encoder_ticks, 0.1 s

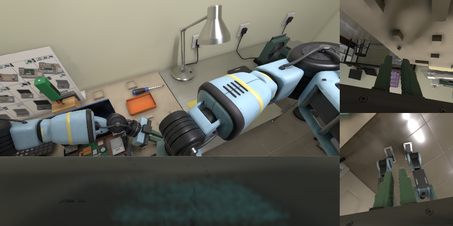R joints 100 13 -103 132 -100 81 -61, 227 -22 972, 0 0 -100, 0 -100 0, 11. L joints 70 43 -96 104 -77 28 -57, 362 39 858, -4 -79 -62, 100 -6 1, 16. Torso joints 502. Base. Head 0 54. Camera 107 0 1417, 58 0 -81, 0 -100 0
3191,2201,879,3548,914,2969,1358,11,2844,2536,953,3236,1176,2370,1398,16,502,0,0,2048,2047,2667

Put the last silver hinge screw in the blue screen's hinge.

3191,2201,878,3548,914,2969,1358,11,2840,2536,956,3234,1180,2370,1391,16,502,0,0,2048,2047,2667
